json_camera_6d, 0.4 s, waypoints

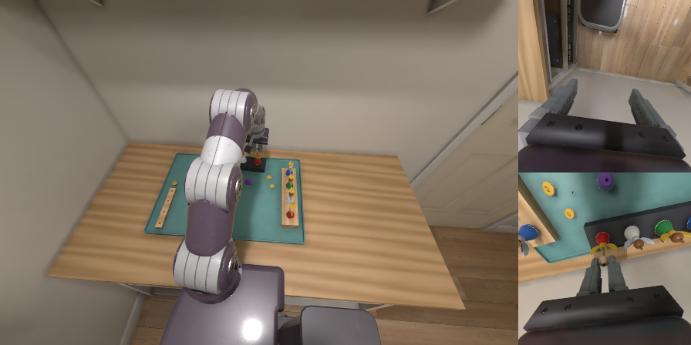R -7 -108 924, 4 40 92, -99 -12 9, 17. L -468 424 331, 0 61 79, -7 79 -61, 94. Base. Head -86 52. Camera 1596, 0 -61 -79
{"right": {"position": [-0.007, -0.108, 0.924], "rotation": [-0.143, 0.909, -0.391, -0.989, -0.116, 0.093], "gripper": 0.017}, "left": {"position": [-0.468, 0.424, 0.331], "rotation": [0.997, 0.056, -0.045, -0.071, 0.787, -0.613], "gripper": 0.094}, "base": [0.000, 0.000, 0.000], "head": [-1.499, 0.909]}

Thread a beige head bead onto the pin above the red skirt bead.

{"right": {"position": [-0.006, -0.103, 0.929], "rotation": [-0.145, 0.909, -0.390, -0.989, -0.117, 0.095], "gripper": 0.014}, "left": {"position": [-0.468, 0.424, 0.331], "rotation": [0.997, 0.056, -0.045, -0.071, 0.788, -0.612], "gripper": 0.094}, "base": [0.000, 0.000, 0.000], "head": [-1.497, 0.909]}
